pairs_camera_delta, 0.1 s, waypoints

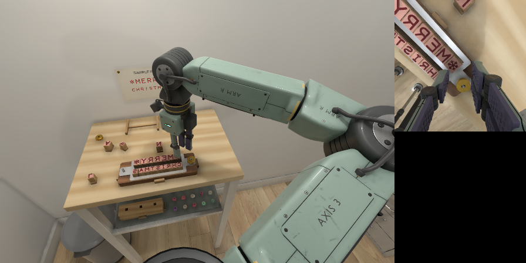R -48 49 534, 0 73 68, 52 -58 63, 31. Base. Camera 474, 0 -73 -68

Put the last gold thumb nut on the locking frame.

position x=-39 y=-8 z=+9 rotation rx=+0.2 ry=-11.9 rz=-11.3 | base forward=+0 left=-1 turn_left=+0.1
